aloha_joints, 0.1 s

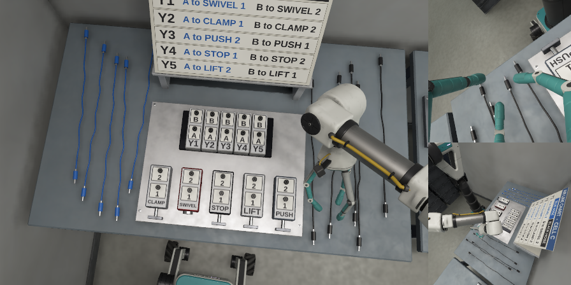R joints 83 39 -106 89 107 -105 21, 421 -289 130, -65 -21 -73, 62 41 -67, 47, tips 0 -30 200, 26 15 199, -26 15 199. Torso joints 482. Base. Camera 304 -14 1083, 24 4 -97, 16 -99 -1
[1.442, 0.681, -1.859, 1.554, 1.873, -1.836, 0.374, 0.27, 0.000, -0.030, 0.200, 0.026, 0.015, 0.199, -0.026, 0.015, 0.199, 0.482, 0.000, 0.000, 0.000]

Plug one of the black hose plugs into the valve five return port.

[1.387, 0.624, -1.868, 1.427, 1.924, -1.858, 0.446, 0.21, 0.000, -0.026, 0.199, 0.022, 0.012, 0.199, -0.022, 0.012, 0.199, 0.482, 0.000, 0.000, 0.000]
